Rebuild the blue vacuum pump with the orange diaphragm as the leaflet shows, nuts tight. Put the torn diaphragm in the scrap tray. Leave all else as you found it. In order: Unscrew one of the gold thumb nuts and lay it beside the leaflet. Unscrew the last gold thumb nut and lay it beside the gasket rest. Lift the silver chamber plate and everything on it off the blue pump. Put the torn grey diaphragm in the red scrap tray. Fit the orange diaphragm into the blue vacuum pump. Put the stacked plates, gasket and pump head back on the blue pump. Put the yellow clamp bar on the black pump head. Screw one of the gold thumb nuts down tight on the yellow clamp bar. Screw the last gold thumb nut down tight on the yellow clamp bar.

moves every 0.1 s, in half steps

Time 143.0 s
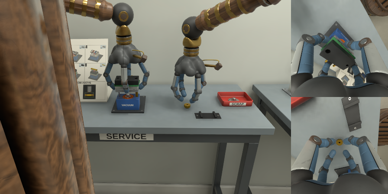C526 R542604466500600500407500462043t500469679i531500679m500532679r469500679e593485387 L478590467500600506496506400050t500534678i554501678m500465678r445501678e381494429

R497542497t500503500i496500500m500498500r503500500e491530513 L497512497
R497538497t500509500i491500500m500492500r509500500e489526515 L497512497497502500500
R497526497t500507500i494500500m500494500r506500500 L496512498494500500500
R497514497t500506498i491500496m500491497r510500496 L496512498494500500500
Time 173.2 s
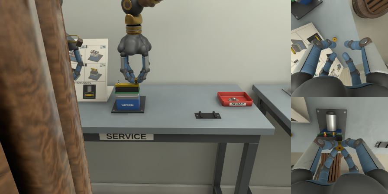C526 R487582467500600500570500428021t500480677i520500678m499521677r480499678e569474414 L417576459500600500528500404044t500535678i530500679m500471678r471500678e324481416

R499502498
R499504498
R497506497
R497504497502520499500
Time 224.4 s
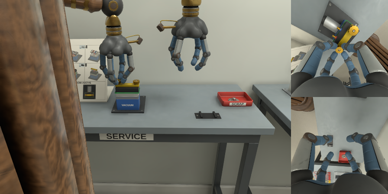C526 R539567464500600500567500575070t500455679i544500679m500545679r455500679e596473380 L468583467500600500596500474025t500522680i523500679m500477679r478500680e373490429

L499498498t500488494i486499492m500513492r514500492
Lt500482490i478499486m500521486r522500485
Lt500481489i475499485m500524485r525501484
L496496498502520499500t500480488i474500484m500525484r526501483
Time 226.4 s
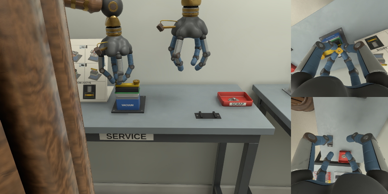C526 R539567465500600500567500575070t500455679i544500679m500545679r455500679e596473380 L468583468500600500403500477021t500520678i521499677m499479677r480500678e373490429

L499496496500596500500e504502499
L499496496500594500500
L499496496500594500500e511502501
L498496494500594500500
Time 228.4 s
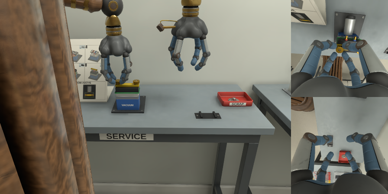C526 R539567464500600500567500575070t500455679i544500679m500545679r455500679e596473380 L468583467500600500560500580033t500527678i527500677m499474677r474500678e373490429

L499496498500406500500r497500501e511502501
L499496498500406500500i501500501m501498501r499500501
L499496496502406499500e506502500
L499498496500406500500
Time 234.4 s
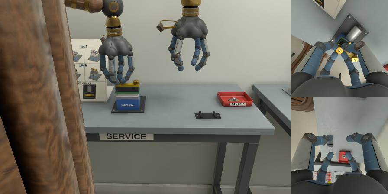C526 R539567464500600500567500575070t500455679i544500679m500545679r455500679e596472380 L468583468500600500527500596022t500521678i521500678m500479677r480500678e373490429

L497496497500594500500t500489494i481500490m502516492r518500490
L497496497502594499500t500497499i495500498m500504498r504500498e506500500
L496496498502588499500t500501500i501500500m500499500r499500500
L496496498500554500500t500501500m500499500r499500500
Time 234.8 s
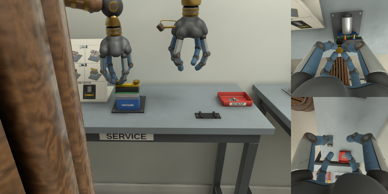C526 R539567464500600500567500575070t500455679i544500679m500545679r455500679e596472380 L468583468500600500583500556024t500522678i522500679m499478678r478501679e373490429

L497498497500512500500t500501499i502500499m501498499r499499499
L497498497500462500500t500501499i502500499m501498499r499499499e508500501
L497496497500424500500t500505500i506500500m500495500r495499500
L499494498500408500500t500506500m500495501r494500500e508502501
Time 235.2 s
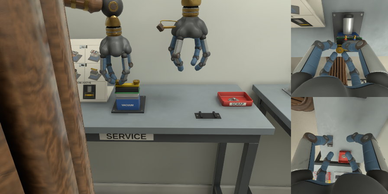C526 R539567464500600500567500575070t500455679i544500679m500545679r455500679e596473380 L468583468500600500569500573030t500525678i525500678m500476677r476500678e373490429

L499496496500406500500t500504501i504500501m500496502r495500501
L499496496500406500500e511502501
L497496497500406500500m500498501
L499498498500406500500e511502501
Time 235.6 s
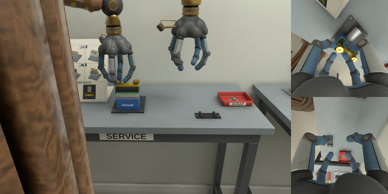C526 R539567464500600500567500575070t500455679i544500679m500545679r455500679e596472380 L468582468500600500504500600038t500529679i529500679m500471679r471500679e373489429

L497500497500406500500
L499496498502406499500e506502500
L497496497500406500500
L497496497500406500500e508500501
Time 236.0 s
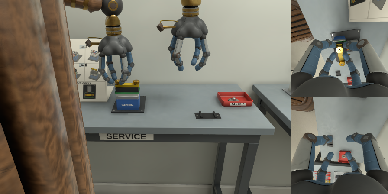C526 R539567464500600500567500575070t500455679i544500679m500545679r455500679e596472380 L468582468500600500436500577039t500529679i529500679m500471679r471500679e373489429

L497500497500408500500
L499498498500408500500e511504501
L499498498500406500500
L500498497500406500500e507502499
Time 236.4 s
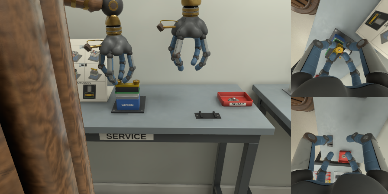C526 R539567464500600500567500575070t500455679i544500679m500545679r455500679e596472380 L468582468500600500401500516039t500529679i529500679m500471679r471500679e373489429

L497498497500406500500
L497496497500406500500e508502501
L497498497500406500500
L497498497502406499500e506504500
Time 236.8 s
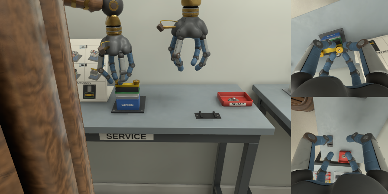C526 R539567464500600500567500575070t500455679i544500679m500545679r455500679e596473380 L468582468500600500415500447039t500529679i529500679m500471679r471500679e373489429

L497498497502406499500
L497498497500408500500e504502499
L499500498499408498500
L499498498500406500500e511502501
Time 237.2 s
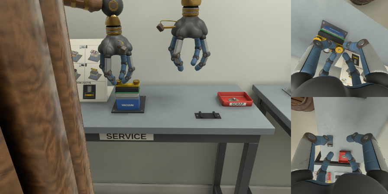C526 R539567464500600500567500575070t500455679i544500679m500545679r455500679e596473380 L468582468500600500471500404039t500529679i529500679m500471679r471500679e373490429

L497498497500406500500
L499498496502406499500e506502500
L497500497502406499500m500501500
L499500498500406500500t500495500i496500500m500505500r505500500e507504499
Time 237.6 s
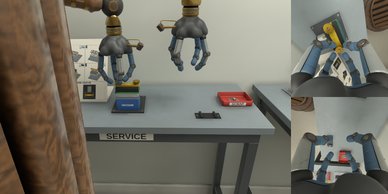C526 R539567464500600500567500575070t500455679i544500679m500545679r455500679e596472380 L468583467500600500542500409039t500529679i529500679m500471679r471500679e373489429

L497500497500406500500
L497500497502406499500t500495500i495500500m500505500r505500500e506502500
L497500497502406499500t500495500i495500500m500506500r505500500
L499498498500420500500t500496500i495500500r505500500e504504499
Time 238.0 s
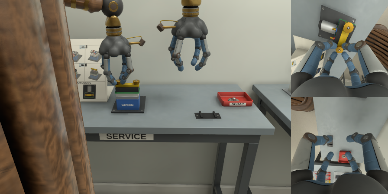C526 R539567464500600500567500575070t500455679i544500679m500545679r455500679e596472380 L468583468500600500591500459027t500523679i524500679m500477679r476500679e373489429

L497500497500456500500t500497498i496500497m500505497r504500497
L497498497500486500500t500490494i486499492m500514491r514500492
Lt500485491i478499487m499521487r521500487
Lt500488493i482499490m499517490r516501491
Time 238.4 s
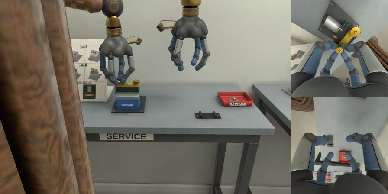C526 R539567465500600500567500575070t500455679i544500679m500545679r455500679e596473380 L468583467500600500598500479022t500521678i522501678m500479678r480500677e373490429

Lt500488493
hold
L497494497
hold
Li482499490m500518490r517500491
Lt500487493i481499489m500519489r518500490
Li482499490m500518490r517501491
Lt500485491i478499487m499521487r520501488
L497494497500528500500t500483490i475499485m499524485r523501486
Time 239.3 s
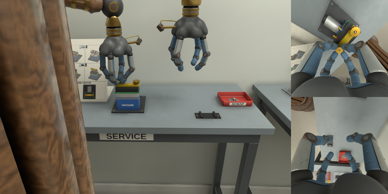C526 R539567464500600500567500575070t500455679i544500679m500545679r455500679e596473380 L468583467500600500598500478022t500521678i521500678m500480678r480500677e373490429

L497494497500568500500i474499484m499525484r524500485e504500499
L497492497500588500500i475500484m500525485
L497494497500594500500m501524485e504500499
L497494497500594500500t500483490
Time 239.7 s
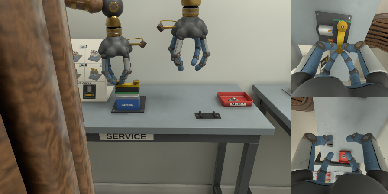C526 R539567465500600500567500575070t500455679i544500679m500545679r455500679e596472380 L468583468500600500568500427022t500521678i521500677m500480677r480500677e373490429

L499492496500594500500e504500499
L499492496500594500500e504498499
L499494496500592500500e504500499
L499494496500592500500
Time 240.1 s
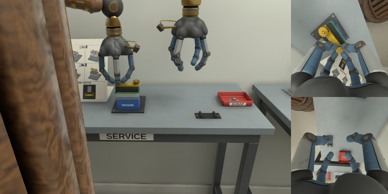C526 R539567465500600500567500575070t500455679i544500679m500545679r455500679e596472380 L468583468500600500504500400021t500521678i521500677m500480677r480500677e373489429

L497492497500594500500e508502501
L497492497500594500500e508498501
L499492496500594500500e504500499
L498492494500594500500e508502501
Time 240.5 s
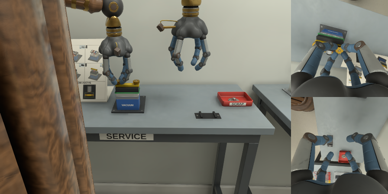C526 R539567465500600500567500575070t500455679i544500679m500545679r455500679e596473380 L468583468500600500437500422022t500521678i521500677m499480678r480500677e373489429

L498494494500594500500e504502499
L498492494500592500500i475502484
L496492495500592500500e508502501
L497492497500594500500e508500501
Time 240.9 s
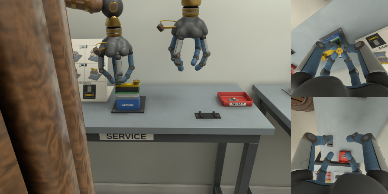C526 R539567465500600500567500575070t500455679i544500679m500545679r455500679e596472380 L468583468500600500402500483021t500520678i521500677m499479678r480500677e373490429

L498492494500594500500e508500501
L496492495500592500500e508502501
L496494495500594500500e508502501
L496492495501594502500
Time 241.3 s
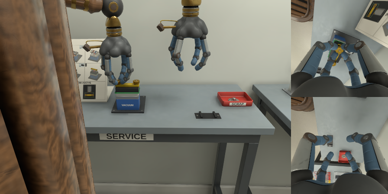C526 R539567465500600500567500575070t500455679i544500679m500545679r455500679e596473380 L468584468500600500415500552021t500521678i521500677m499480677r480500677e373489429

L496492495501594502500e504502499
L496494495500592500500m502525485r524499485e508500501
L496492495500592500500
L496492495500594500500e508504501
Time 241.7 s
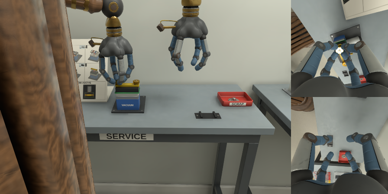C526 R539567464500600500567500575070t500455679i544500679m500545679r455500679e596473380 L468583468500600500469500595021t500521678i521500677m499480677r480500677e373490429

L497494497500594500500e511500501
L497492497500594500500
L496492495500594500500e508502501
L497492497500594500500e508500501
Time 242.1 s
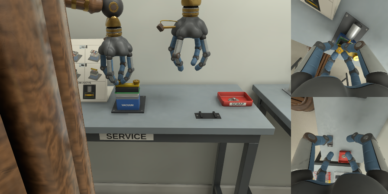C526 R539567464500600500567500575070t500455679i544500679m500545679r455500679e596472380 L468584467500600500540500592021t500521678i521500677m499480677r480501677e373490429

L497492497502594499500t500482489i476502485m504524485r524497485e506500500
L497492497502588499500e506502500
L497494497501558502500t500484490i478504487m505521487r521496487
Lt500482489i476506485m506524485r524495485
